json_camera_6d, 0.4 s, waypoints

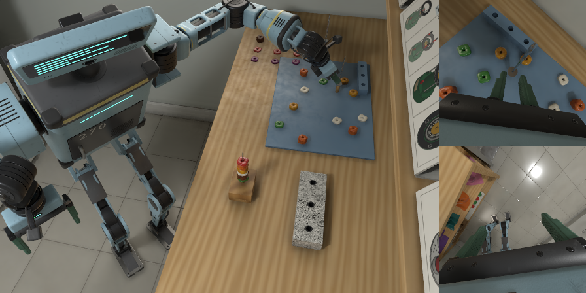R -385 198 925, 4 65 76, -78 50 -38, 110. L 419 -250 1472, 58 39 71, 30 71 -63, 26. Base. Camera 1055, -4 -65 -76
{"right": {"position": [-0.385, 0.198, 0.925], "rotation": [0.624, 0.573, -0.531, -0.780, 0.496, -0.382], "gripper": 0.110}, "left": {"position": [0.419, -0.250, 1.472], "rotation": [0.756, -0.582, -0.299, 0.298, 0.713, -0.635], "gripper": 0.026}, "base": [0.000, 0.000, 0.000]}

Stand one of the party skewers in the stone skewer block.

{"right": {"position": [-0.385, 0.198, 0.925], "rotation": [0.624, 0.573, -0.531, -0.780, 0.496, -0.382], "gripper": 0.110}, "left": {"position": [0.443, -0.248, 1.487], "rotation": [0.757, -0.580, -0.301, 0.297, 0.716, -0.632], "gripper": 0.026}, "base": [0.000, 0.000, 0.000]}
